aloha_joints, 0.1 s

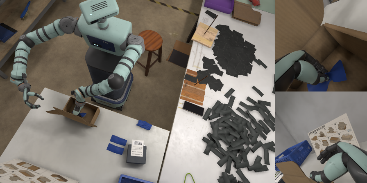R joints 53 65 -34 91 136 -35 36, 620 -181 998, -3 97 -24, 100 3 -1, 31, tips 13 17 104, 18 61 105, 4 61 105. L joints 110 23 -116 87 71 -61 126, 565 -19 769, 0 0 -100, -100 3 0, 0, tips 12 -31 105, 17 -43 106, 3 -43 106. Torso joints 177. Base. Camera 819 379 1992, -42 -4 -91, -30 95 10
[1.917, 0.396, -2.022, 1.525, 1.236, -1.060, 2.203, 0.00, 0.012, -0.031, 0.105, 0.017, -0.043, 0.106, 0.003, -0.043, 0.106, 0.929, 1.134, -0.589, 1.587, 2.379, -0.606, 0.627, 0.38, 0.013, 0.017, 0.104, 0.018, 0.061, 0.105, 0.004, 0.061, 0.105, 0.177, 0.000, 0.000, 0.000]

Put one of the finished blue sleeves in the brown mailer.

[1.916, 0.395, -2.022, 1.525, 1.234, -1.059, 2.204, 0.15, 0.013, -0.027, 0.105, 0.018, -0.053, 0.106, 0.003, -0.052, 0.105, 0.929, 1.133, -0.589, 1.586, 2.380, -0.607, 0.626, 0.38, 0.013, 0.018, 0.105, 0.018, 0.061, 0.105, 0.004, 0.061, 0.105, 0.176, 0.000, 0.000, 0.000]
